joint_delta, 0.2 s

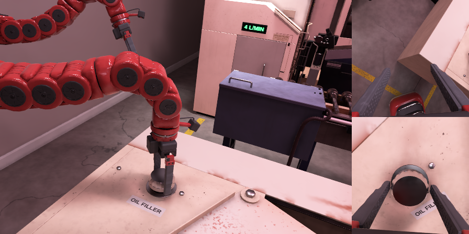R joints 32 27 -11 6 -4 -35 167, 693 -341 30, 0 0 -100, 3 -100 0, 80. L joints 46 26 -30 14 6 -39 -169, 717 127 210, 31 -33 -89, -10 -94 32, 80. Torso joints 703. Camera 508 -908 535, 31 83 -47, 95 -31 7

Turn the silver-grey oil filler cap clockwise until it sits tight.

R498500501500500500506501 L500500501500501500500500
